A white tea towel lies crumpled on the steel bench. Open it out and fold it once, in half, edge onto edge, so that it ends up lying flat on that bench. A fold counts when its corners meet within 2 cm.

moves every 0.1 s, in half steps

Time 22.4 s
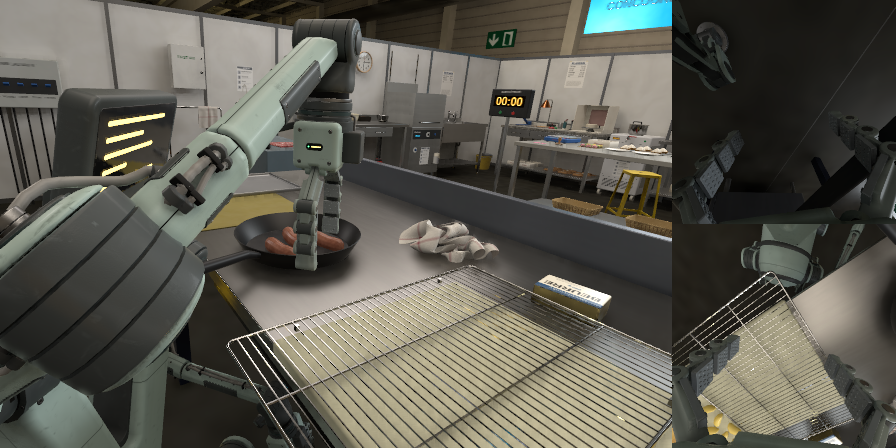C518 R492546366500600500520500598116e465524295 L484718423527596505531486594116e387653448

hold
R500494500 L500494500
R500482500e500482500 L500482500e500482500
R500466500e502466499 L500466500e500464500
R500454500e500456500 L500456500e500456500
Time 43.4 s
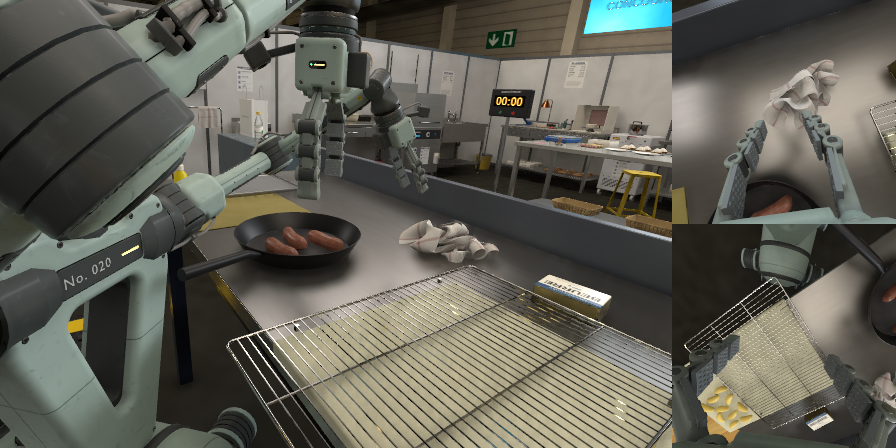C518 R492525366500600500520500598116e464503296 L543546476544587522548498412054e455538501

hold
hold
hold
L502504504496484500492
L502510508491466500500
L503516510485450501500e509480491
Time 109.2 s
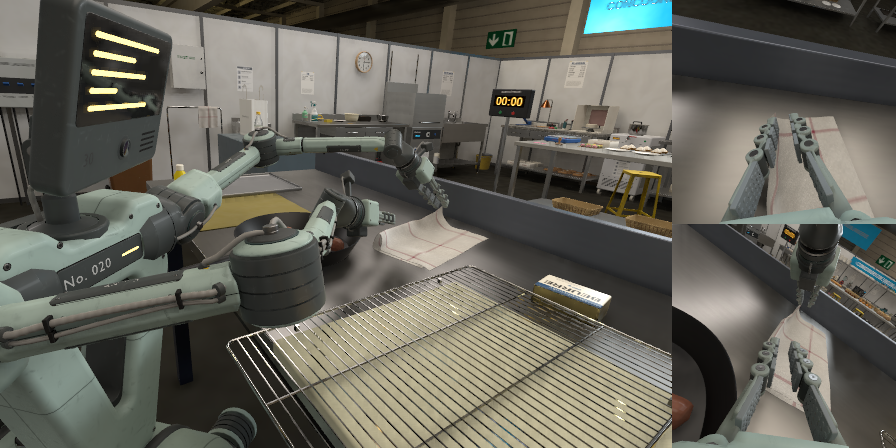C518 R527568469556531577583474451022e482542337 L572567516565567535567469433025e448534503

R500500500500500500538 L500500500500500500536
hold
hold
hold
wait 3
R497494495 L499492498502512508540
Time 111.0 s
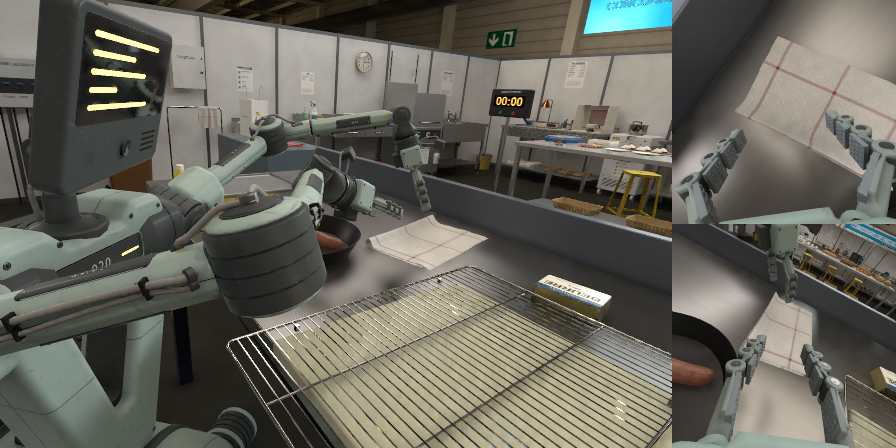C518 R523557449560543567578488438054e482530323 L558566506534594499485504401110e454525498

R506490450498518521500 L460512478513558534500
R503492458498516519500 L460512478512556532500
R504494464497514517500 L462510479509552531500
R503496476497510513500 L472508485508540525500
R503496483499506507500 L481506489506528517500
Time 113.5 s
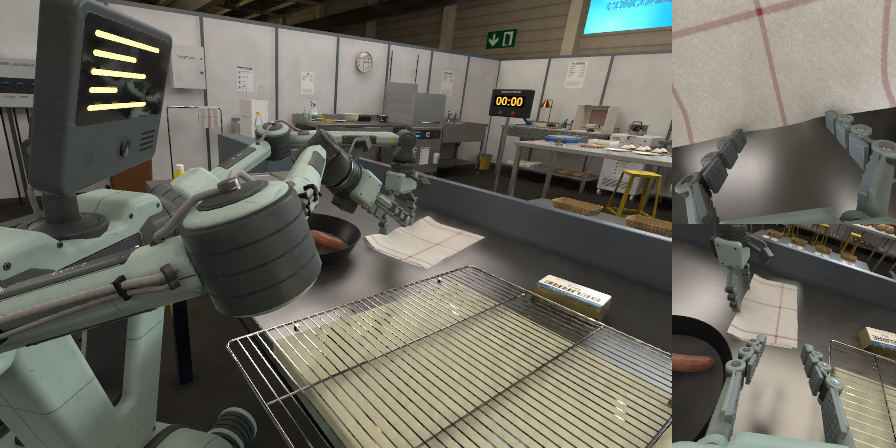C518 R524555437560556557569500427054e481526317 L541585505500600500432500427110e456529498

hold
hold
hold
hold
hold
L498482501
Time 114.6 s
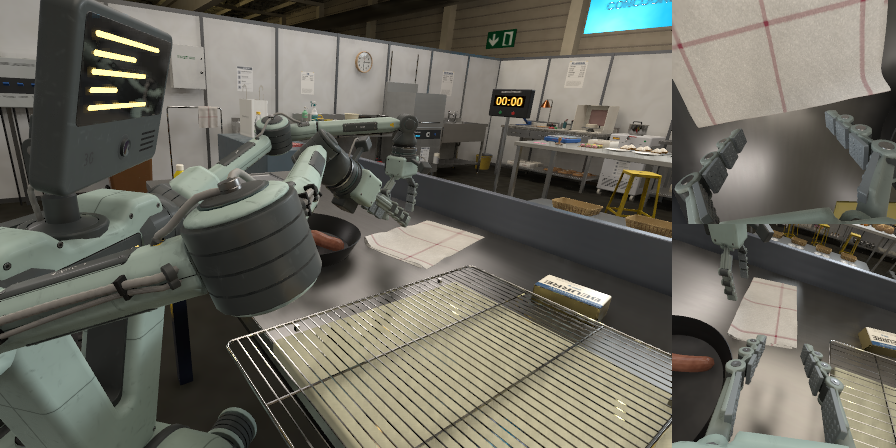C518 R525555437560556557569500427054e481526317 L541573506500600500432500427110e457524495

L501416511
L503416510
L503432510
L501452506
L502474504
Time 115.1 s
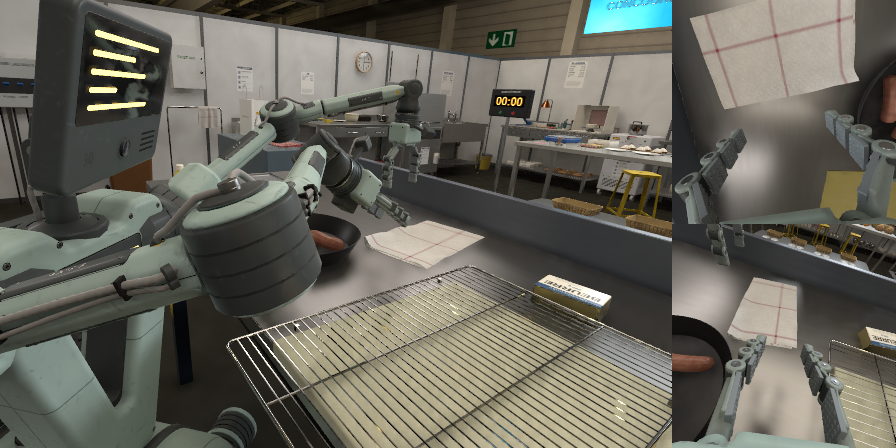C518 R525555437560556557569500427054e480526317 L541553508500600500432500427110e462515488

hold
hold
hold
L493516486
L488532468e471520531
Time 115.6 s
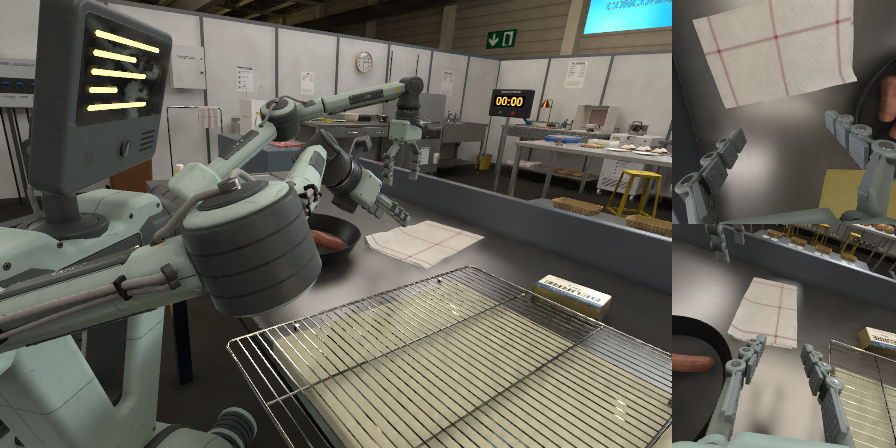C518 R525555437560556557569500427054e480526317 L541553507500600500432500427110e461515489

L484544456
L483552450
L482554447
L481552449
L483550459498498501500
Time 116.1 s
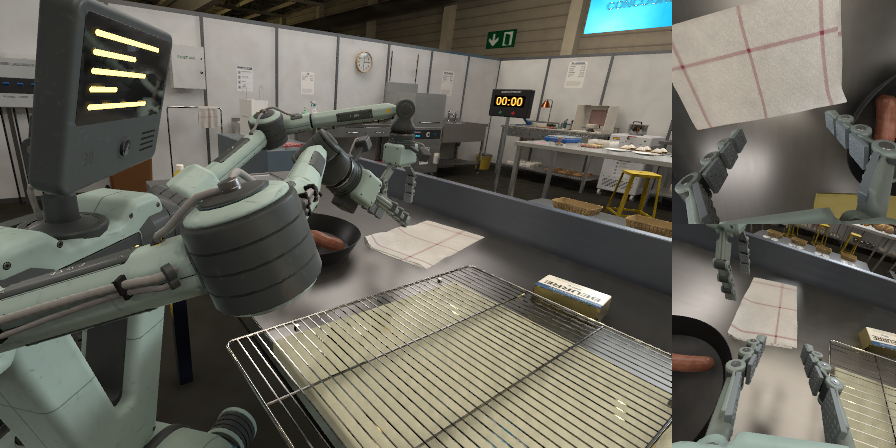C518 R525555437560556557569500427054e481526317 L536567493500600501432501427110e453522497

L487546471
L489540488
L491536500
L494530505
L494522505
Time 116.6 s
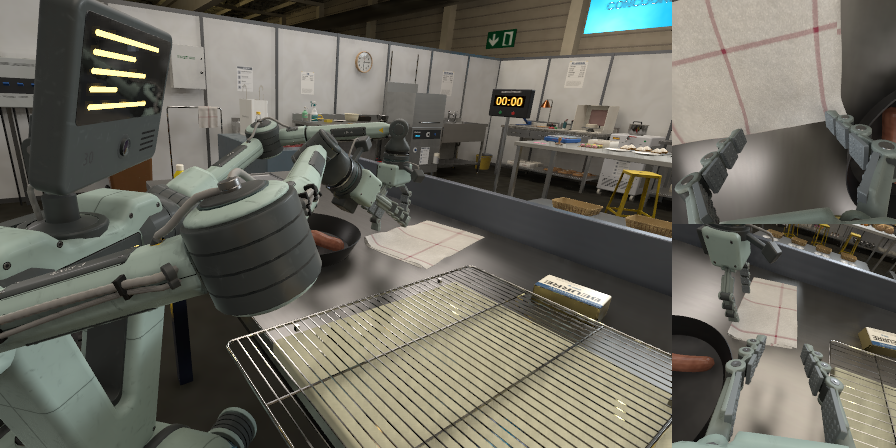C518 R525555437560556557569500427054e481526317 L534578490500600500433500426110e450528501

L492518506
L492516506
L491514509
L491514509
L491516509
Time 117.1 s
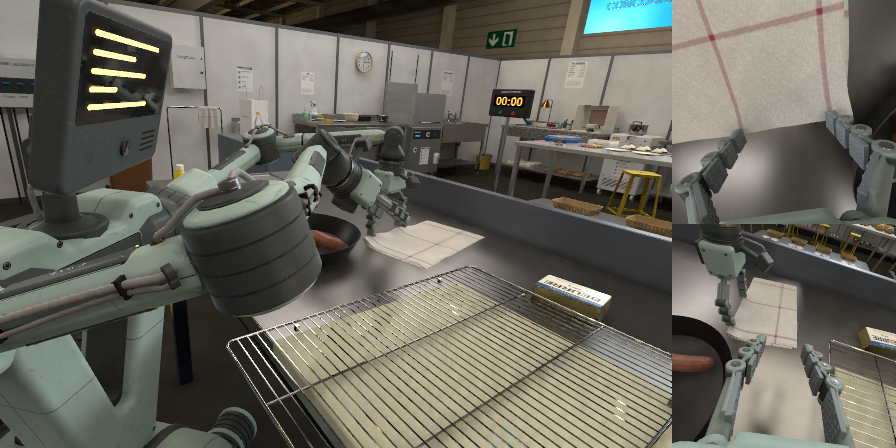C518 R525555437560556557569500427054e481526317 L532582492500600500433500426110e448533503

L493516508
L494514505
L495510503
hold
hold
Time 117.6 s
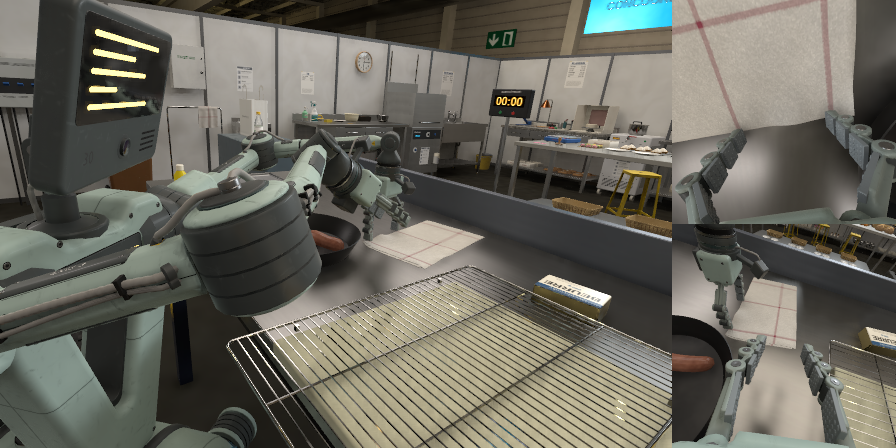C518 R525555437560556557569500427054e481526317 L530586493500600500433500426110e446537504

L500500500
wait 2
L500502500
L500504500
L501504502
hold
L500500500
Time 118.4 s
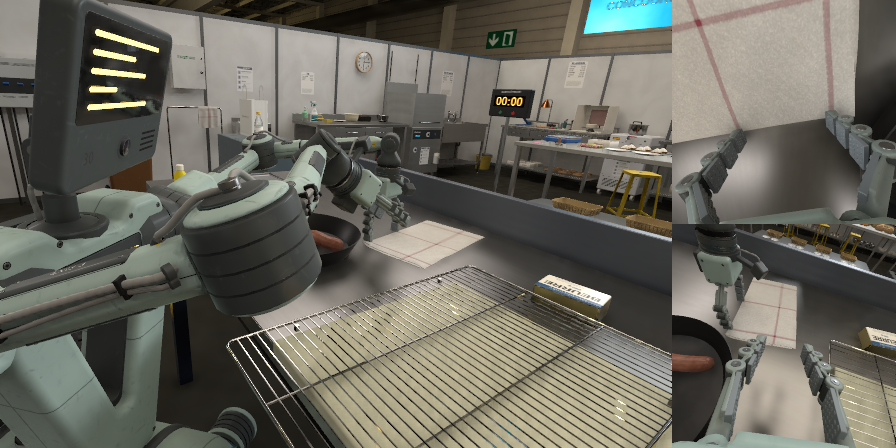C518 R525555437560556557569500427054e481526317 L530586494500600500433500426110e446537504

hold
L500498500
L500486500
L500474500
L500466500
L503464501e506488495
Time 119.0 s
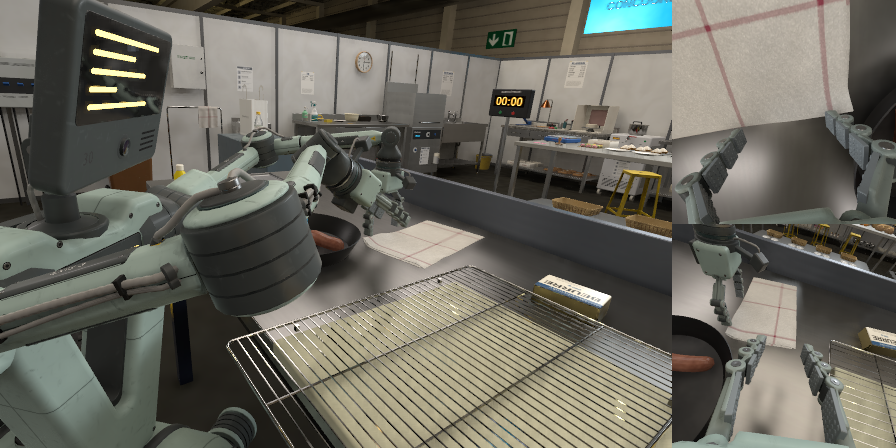C518 R525555437560556557569500427054e481526317 L530582494500600500433500426110e447534504

L505460504e507482492
L508454507
L514438513
L518428518
L522422520
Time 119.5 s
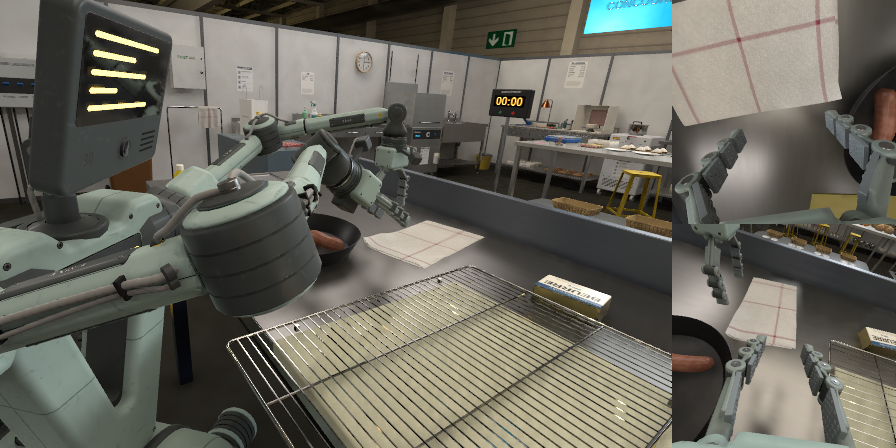C518 R525555437560556557569500427054e480526317 L533566497500600500433500426110e450524499

L524422521
L523422519
L521426519
L516442514
L512462510
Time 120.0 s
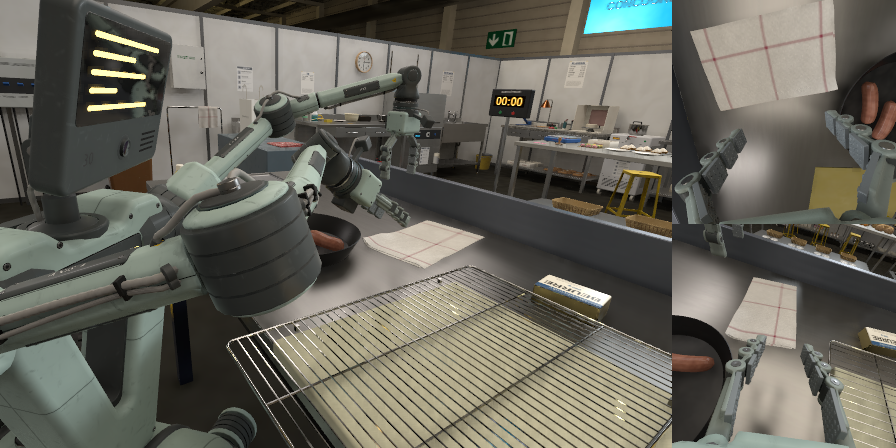C518 R525555437560556557569500427054e480526317 L539546502500600499433499426110e460512488

L505482506
hold
L501500502
hold
L500500500
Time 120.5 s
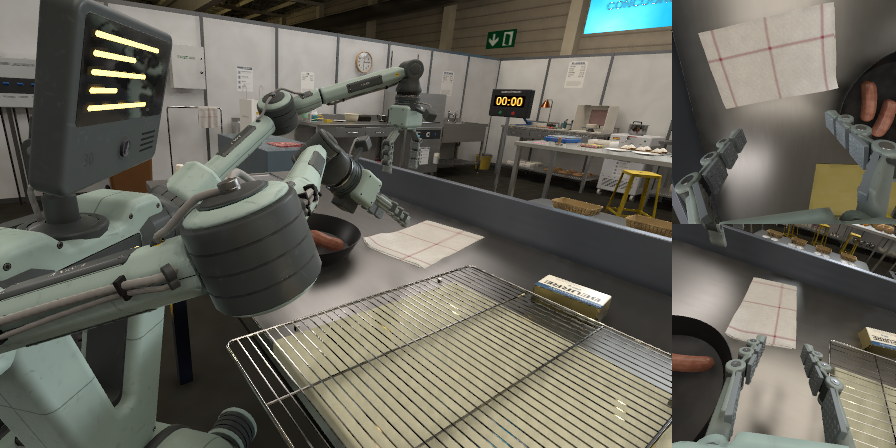C518 R525555437560556557569500427054e480526317 L540543503500600500433500426110e461511486

L499504498
L495520494
L491540487
L487560480e471534540
L486570473e470544542
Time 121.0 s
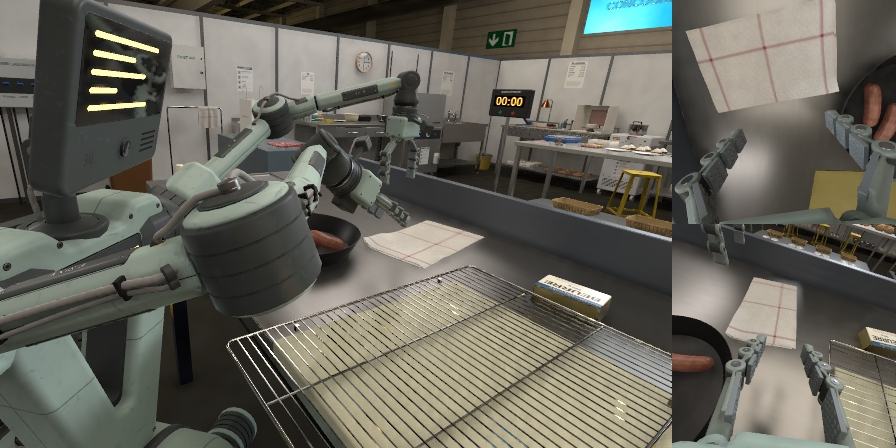C518 R525555437560556557569500427054e480526317 L538552500500600501433500426110e457515491

L485576472
L483576471
L484572472
L485568476
L488556486
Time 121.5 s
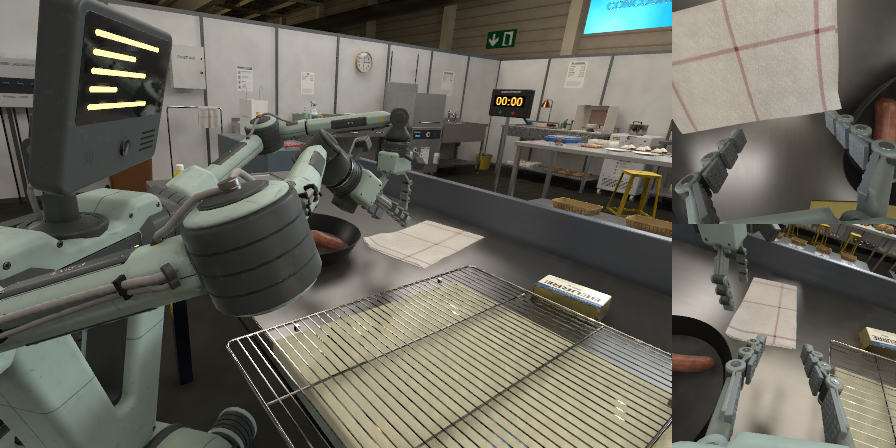C518 R525555437560556557569500427054e481526317 L534572492500600501433501426110e450526500

L493546495
L496538500
L495534503
L496528505
L496522505
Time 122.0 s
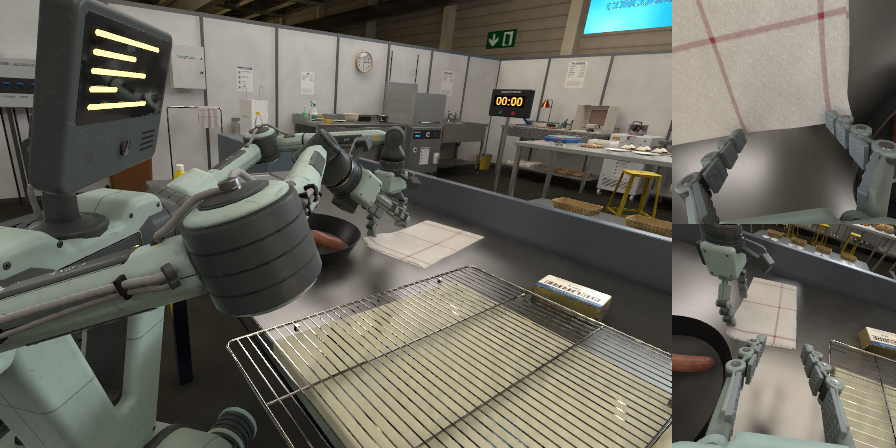C518 R525555437560556557569500427054e481526317 L532583492500600500433500426110e448533503

L496520502
L496518502
L496512505
L495504507
L493502508
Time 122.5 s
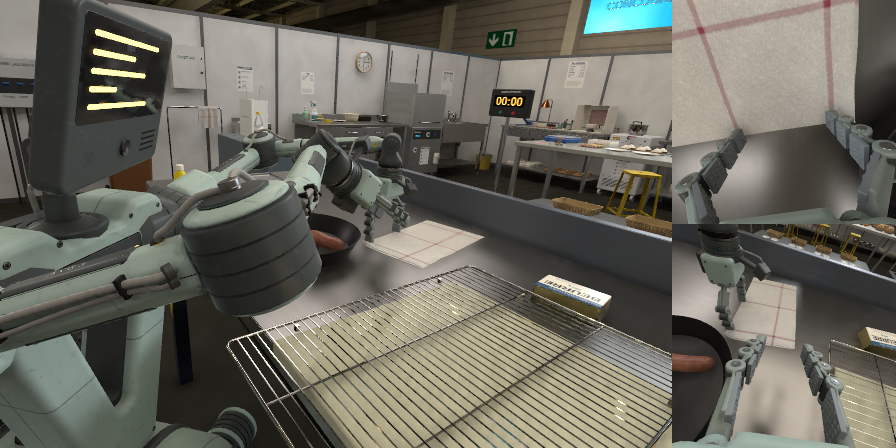C518 R525555437560556557569500427054e481526317 L531587493500600500433500426110e447536504

L493502508
hold
L498502501
hold
hold
L500488500
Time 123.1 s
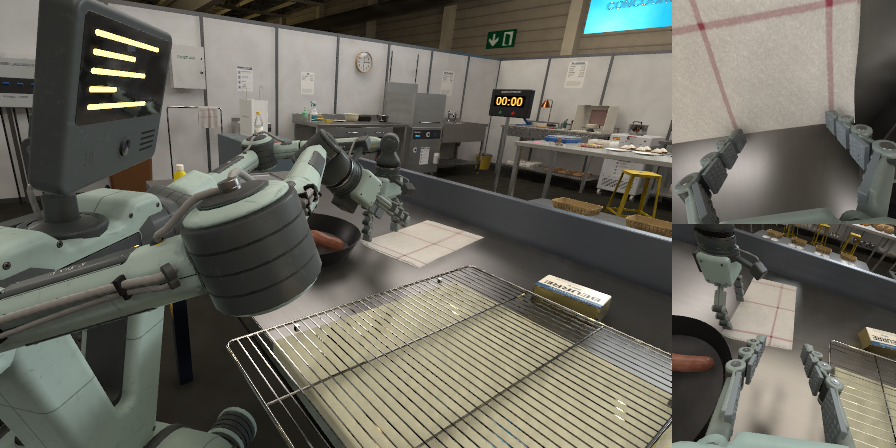C518 R525555437560556557569500427054e481526317 L530586494500600500433500426110e446537505

L500474500
L501466502
L504464503
L506458504e507480492
L509452504e510474488
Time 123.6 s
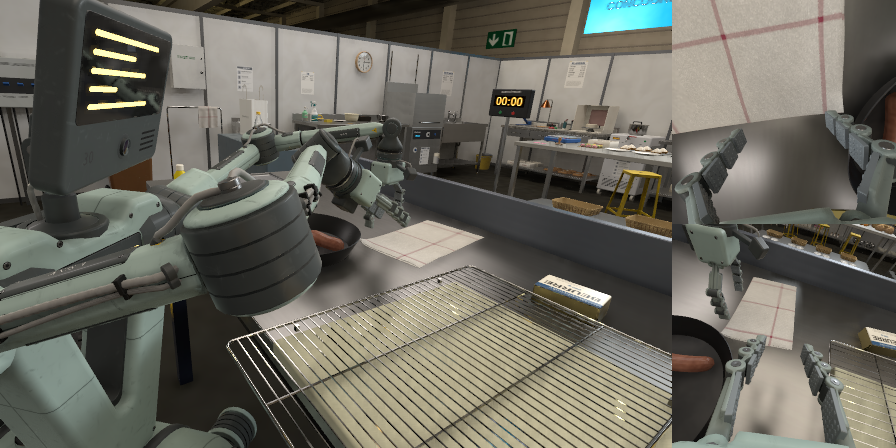C518 R525555437560556557569500427054e481526317 L530577494500600500433500426110e447533503

L514440511
L522426516
L524420517
L524420517
L525422519
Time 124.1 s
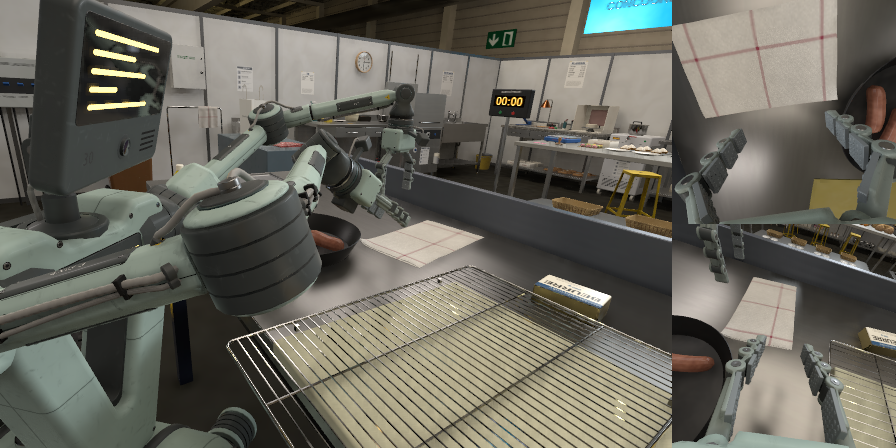C518 R525555437560556557569500427054e481526317 L537555499500600499433499426110e454518495

L523426518
L517442511
L513460507
L507482505
hold
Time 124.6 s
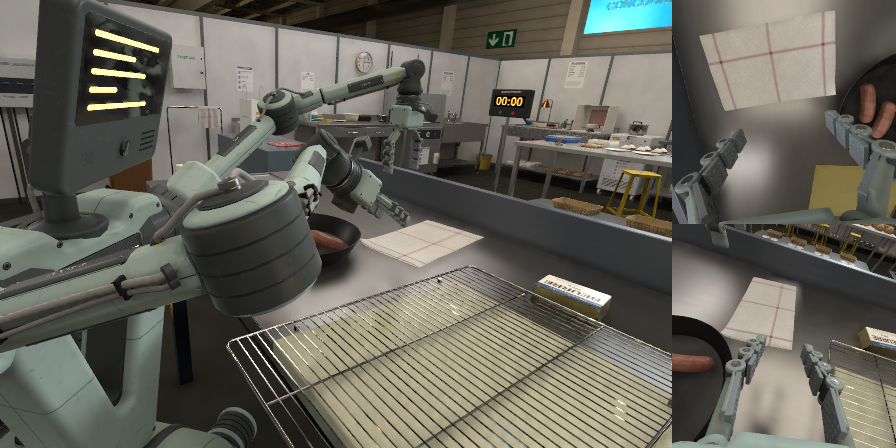C518 R525555437560556557569500427054e481526317 L540543501500600500432500426110e462510486

L501500502
hold
hold
hold
hold
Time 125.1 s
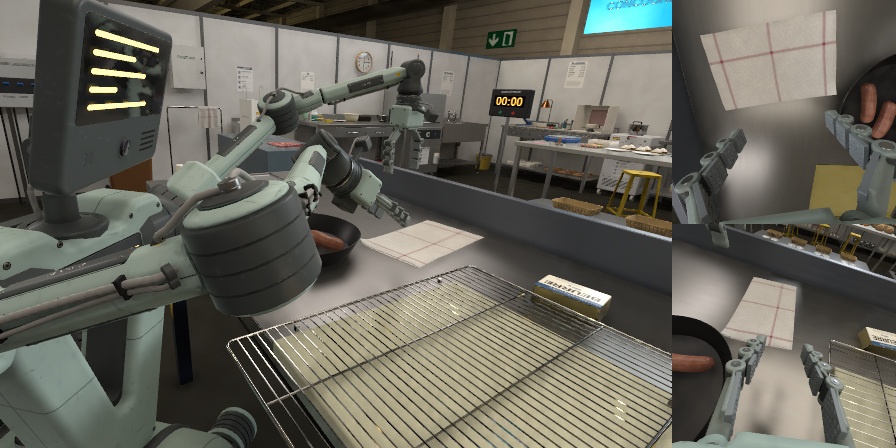C518 R525555437560556557569500427054e481526317 L540543502500600500433500426110e462510485

hold
hold
hold
hold
